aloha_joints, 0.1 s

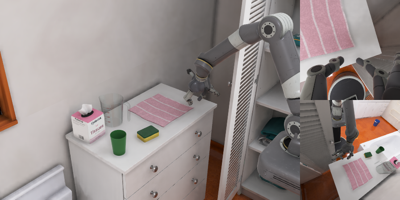R joints 15 26 8 108 -38 36 115, 651 -137 914, 29 -23 -93, -34 -93 13, 35, tips 0 -30 175, 30 125 157, 0 29 178, -30 125 157. Torso joints 693. Camera -212 1216 1816, 57 -65 -49, -76 -66 -1
[0.257, 0.449, 0.140, 1.882, -0.668, 0.621, 2.003, 0.23, 0.000, -0.030, 0.175, 0.030, 0.125, 0.157, 0.000, 0.029, 0.178, -0.030, 0.125, 0.157, 0.693]

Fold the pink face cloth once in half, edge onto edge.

[0.197, 0.479, 0.067, 1.839, -0.683, 0.601, 2.174, 0.23, 0.000, -0.030, 0.176, 0.030, 0.125, 0.157, 0.000, 0.029, 0.178, -0.030, 0.125, 0.157, 0.693]
